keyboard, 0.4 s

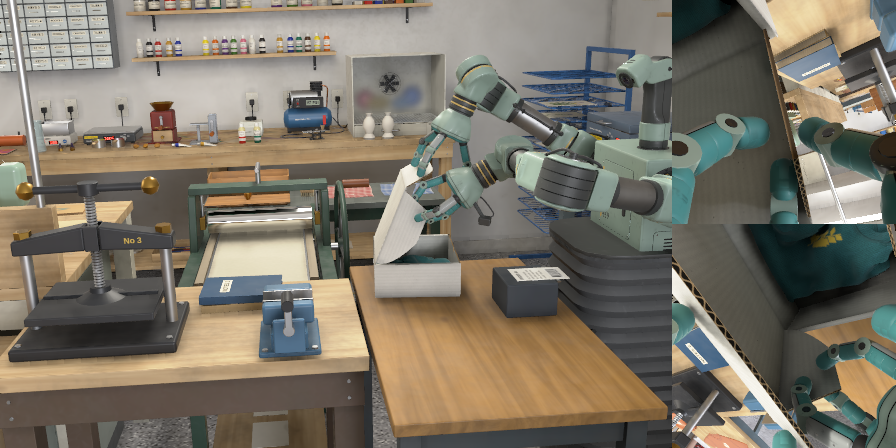R 211 347 1663, -43 90 -1, 46 21 -87, 114, tips 0 -66 147, 56 33 147, -56 33 147. L 174 424 1580, -84 53 8, -3 11 -99, 21, tips 0 19 147, 16 -9 146, -16 -9 146. Base. Camera 622, -1 27 96, 100 3 0

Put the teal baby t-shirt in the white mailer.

R> a2 f1 x1 middle -1 0 0 L> d1 f2 s7 middle 0 0 1
